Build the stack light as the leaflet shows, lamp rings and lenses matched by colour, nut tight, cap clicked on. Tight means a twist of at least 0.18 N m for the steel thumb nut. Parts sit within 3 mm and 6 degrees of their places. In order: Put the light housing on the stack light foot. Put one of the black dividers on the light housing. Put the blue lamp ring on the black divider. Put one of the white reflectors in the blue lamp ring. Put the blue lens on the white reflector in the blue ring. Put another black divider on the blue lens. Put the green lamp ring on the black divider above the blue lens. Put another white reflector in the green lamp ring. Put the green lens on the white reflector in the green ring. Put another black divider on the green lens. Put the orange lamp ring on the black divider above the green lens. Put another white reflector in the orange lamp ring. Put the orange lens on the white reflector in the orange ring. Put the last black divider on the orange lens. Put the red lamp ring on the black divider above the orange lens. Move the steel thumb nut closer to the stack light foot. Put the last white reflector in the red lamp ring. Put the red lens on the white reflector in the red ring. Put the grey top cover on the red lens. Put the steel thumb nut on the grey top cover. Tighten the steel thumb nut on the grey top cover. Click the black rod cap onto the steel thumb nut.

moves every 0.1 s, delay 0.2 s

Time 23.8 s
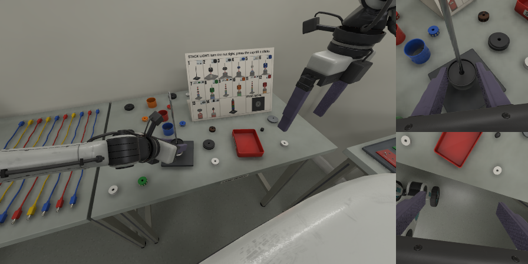C546 R570572329500600500590500544128e626534289 L483612344530571564590501457049e402538264 E475546

hold
L499502500
L499503500
L500500500
hold
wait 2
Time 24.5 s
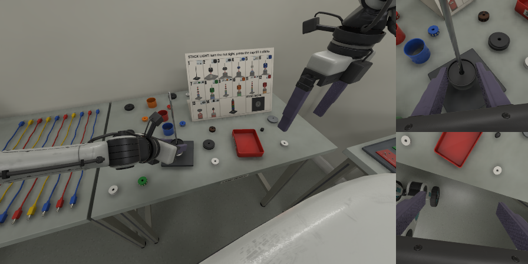C546 R570572329500600500590500544128e626534289 L483613344530571564590501457049e402539264 E475546

hold
hold
L500500500500500500526
hold
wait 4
L497496496
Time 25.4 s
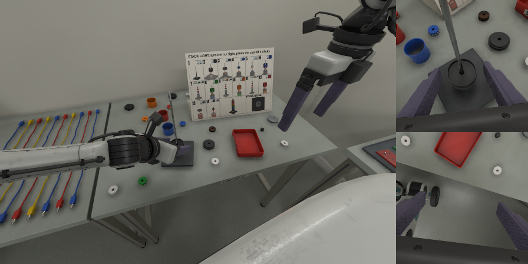C546 R570572329500600500590500544128e626534289 L483613344530571564590501457075e402539264 E475546

L495491490
L493485484
L491481480
L485479480
L479480483499499500500
